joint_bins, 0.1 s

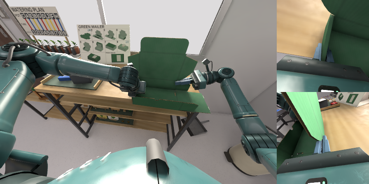R joints 46 29 -21 72 107 -88 112, 548 -145 60, 2 95 -31, 100 -1 0, 3. L joints 99 31 -103 118 -123 78 -87, 480 79 24, 57 -1 -82, -1 -100 0, 11. Torso joints 256. Base. Head 8 43. Camera 109 12 370, 73 10 -68, 14 -99 0

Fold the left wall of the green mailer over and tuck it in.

128 128 128 128 128 128 128 0 128 128 128 128 128 128 128 13 128 128 128 128 128 128
